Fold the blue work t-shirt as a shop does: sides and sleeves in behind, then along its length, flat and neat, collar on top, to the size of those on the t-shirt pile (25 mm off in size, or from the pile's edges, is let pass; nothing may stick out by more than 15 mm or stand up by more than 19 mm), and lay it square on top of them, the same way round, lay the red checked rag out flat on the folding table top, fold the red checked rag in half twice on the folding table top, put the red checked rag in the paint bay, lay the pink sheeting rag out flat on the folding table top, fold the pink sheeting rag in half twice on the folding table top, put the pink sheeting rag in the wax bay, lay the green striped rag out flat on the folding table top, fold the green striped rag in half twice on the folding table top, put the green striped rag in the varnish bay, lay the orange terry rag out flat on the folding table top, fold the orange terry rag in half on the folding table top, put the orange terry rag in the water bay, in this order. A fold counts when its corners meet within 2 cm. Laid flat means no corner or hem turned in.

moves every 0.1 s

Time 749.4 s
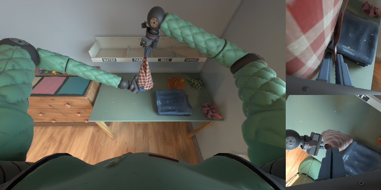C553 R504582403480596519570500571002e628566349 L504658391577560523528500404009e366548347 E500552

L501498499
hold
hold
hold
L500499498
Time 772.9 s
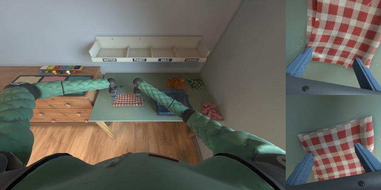C553 R490703403499600500501500400082e584648318 L429703402499600501503501400082e348588324 E500552

R500515498e492500502 L501516496
R500512499 L501513498
R501509499 L501509500500500500500
R501507499 L501506500
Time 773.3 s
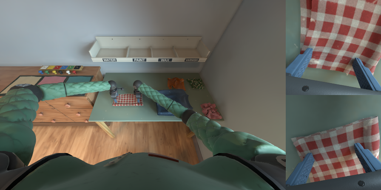C553 R490709403499600500501500400082e584649317 L429709402499600501503501400082e350592324 E500552

R501504499 L501503499
R501501499 L501501498
hold
hold
hold
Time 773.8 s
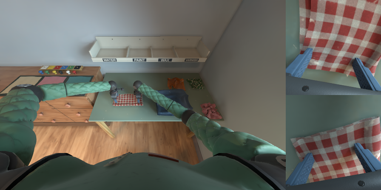C553 R490709403499600501501501400082e583650318 L429709402499600501502501400082e351592324 E500552

R502501501500498499500 L502500496500498500500
R503501503500496499500 L503500493500495500500
R504500505499493500500 L504500490500493500500
R505500507499490500500 L506499487500491500500
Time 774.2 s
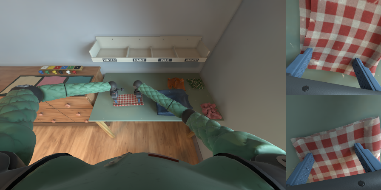C553 R490709405499600500507500400082e583648319 L430709400499600500509501400082e350593323 E500552

R506500508500490500500 L507499486500490500500
R505500508500490500500 L507499486500490500500
R504499507500490500500 L508499485500489500500
R503499507500490500500 L508499486500489500500e503504501
